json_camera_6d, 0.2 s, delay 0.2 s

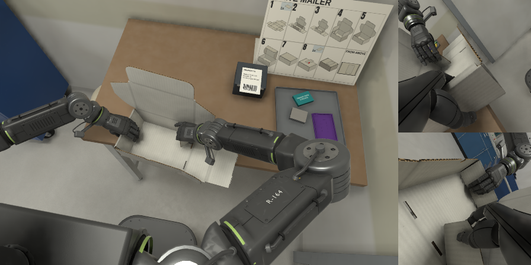R -38 22 868, 5 13 99, -98 -18 7, 0, tips 15 44 103, 17 58 104, 2 45 108, -11 46 102, -24 89 85. L -263 17 895, 3 42 91, -98 -15 11, 33, tips 13 -26 105, 17 -71 105, 3 -72 105, -10 -73 102, -23 -71 92. Base. Camera 1652, 1 -42 -91
{"right": {"position": [-0.038, 0.022, 0.868], "rotation": [-0.187, 0.975, -0.116, -0.981, -0.180, 0.068], "gripper": 0.000, "thumb": [0.015, 0.044, 0.103], "index": [0.017, 0.058, 0.104], "middle": [0.002, 0.045, 0.108], "ring": [-0.011, 0.046, 0.102], "little": [-0.024, 0.089, 0.085]}, "left": {"position": [-0.263, 0.017, 0.895], "rotation": [-0.184, 0.894, -0.409, -0.982, -0.153, 0.108], "gripper": 0.033, "thumb": [0.013, -0.026, 0.105], "index": [0.017, -0.071, 0.105], "middle": [0.003, -0.072, 0.105], "ring": [-0.010, -0.073, 0.102], "little": [-0.023, -0.071, 0.092]}, "base": [0.000, 0.000, 0.000]}

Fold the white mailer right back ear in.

{"right": {"position": [-0.037, 0.022, 0.869], "rotation": [-0.191, 0.975, -0.117, -0.980, -0.183, 0.072], "gripper": 0.000, "thumb": [0.011, 0.068, 0.088], "index": [0.017, 0.052, 0.104], "middle": [0.006, 0.016, 0.086], "ring": [-0.011, 0.047, 0.102], "little": [-0.024, 0.089, 0.085]}, "left": {"position": [-0.263, 0.017, 0.894], "rotation": [-0.182, 0.894, -0.409, -0.983, -0.150, 0.109], "gripper": 0.027, "thumb": [0.013, -0.032, 0.105], "index": [0.018, -0.072, 0.105], "middle": [0.003, -0.071, 0.105], "ring": [-0.010, -0.073, 0.102], "little": [-0.023, -0.070, 0.092]}, "base": [0.000, 0.000, 0.000]}
